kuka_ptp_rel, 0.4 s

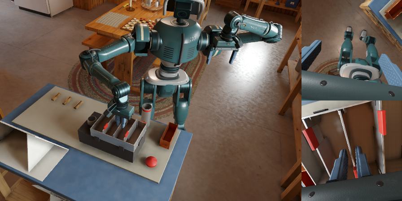R joints 79 60 -77 93 -95 94 -118, 485 -344 176, 0 0 -100, -50 -87 0, 16. L joints 126 43 -84 114 128 -105 78, 317 149 418, 0 0 -100, 0 -100 0, 110. Torso joints 476. Base. Camera 1257 -388 1000, -74 17 -65, 14 99 9

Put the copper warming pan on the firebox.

R: PTP_REL {A1 3.74, A2 -4.36, A3 2.26, A4 5.35, A5 2.70, A6 5.89, A7 9.83}
L: PTP_REL {A1 -0.05, A2 -0.03, A3 -0.03, A4 -0.10, A5 -0.05, A6 -0.02, A7 -0.08}
